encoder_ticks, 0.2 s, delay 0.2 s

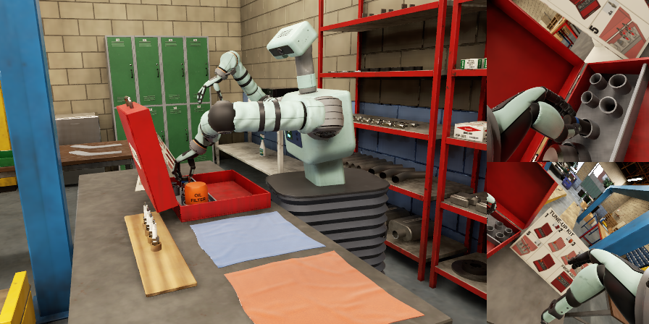R joints 4 86 54 117 -134 129 159, 348 -440 336, 0 0 -100, 100 0 0, 81, tips 13 -10 103, 18 89 104, 3 90 105. L joints 99 27 -88 100 77 -89 118, 495 -64 83, 3 2 -100, -98 18 -2, 14, tips 13 -24 104, 18 -49 105, 4 -54 105. Torso joints 230. Base. Camera 518 1314 448, -17 -96 -22, -98 18 -3
2091,3024,2664,3380,523,3517,3852,81,13,-10,103,18,89,104,3,90,105,3176,2354,1044,3182,2924,1040,3396,14,13,-24,104,18,-49,105,4,-54,105,230,0,0,2048

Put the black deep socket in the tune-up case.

2091,3024,2664,3380,523,3517,3852,81,13,-10,103,18,89,104,3,90,105,3157,2346,1034,3176,2897,1049,3400,0,14,-36,100,17,-42,102,4,-46,102,230,0,0,2048
